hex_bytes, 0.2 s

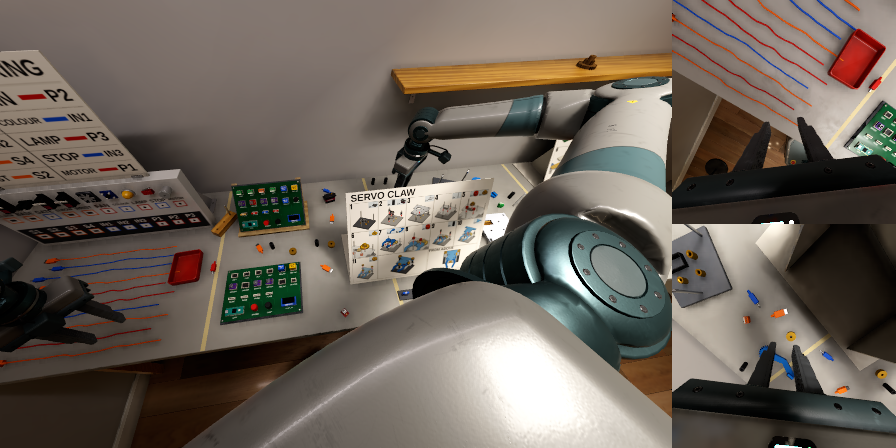R 229 582 570, -1 100 6, -67 4 -74, 30. L -543 568 111, 0 100 0, 66 0 75, 50. Base. Head -33 54. Camera 695, 0 81 59, 100 0 0

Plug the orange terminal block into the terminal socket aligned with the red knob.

88D67088A7D37B5733C418008008008008008009C1800800800800800
